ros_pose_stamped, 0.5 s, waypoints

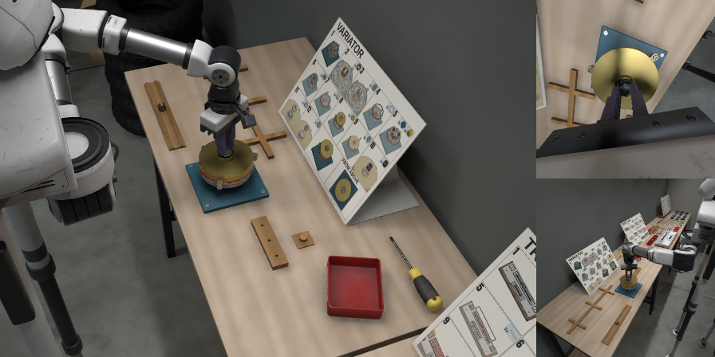R 570 213 957, 0 0 -100, -85 -53 0, 18. Base. Camera 248 -831 1982, 26 64 -72, 93 -36 3
pose: {position: {x: 0.5702, y: 0.2134, z: 0.9574}, orientation: {x: 0.874, y: -0.485, z: -0.001, w: 0.000}}
gripper: {position: 0.0181}
base: {forward: 0.0000, left: 0.0000, turn_left: 0.000}

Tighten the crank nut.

pose: {position: {x: 0.5702, y: 0.2134, z: 0.9584}, orientation: {x: 0.595, y: -0.804, z: -0.002, w: 0.000}}
gripper: {position: 0.0000}
